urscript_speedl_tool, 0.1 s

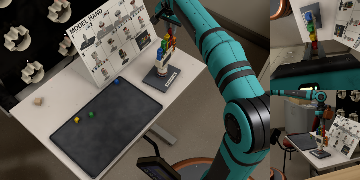R 134 825 887, 9 98 15, -83 0 56, 17. Camera 1089, -1 81 58, 100 1 0

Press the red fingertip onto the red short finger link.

speedl(in_tool([0.010, -0.002, 0.016, 0.00, 0.00, 0.00]), a=5)
rq_move(233)
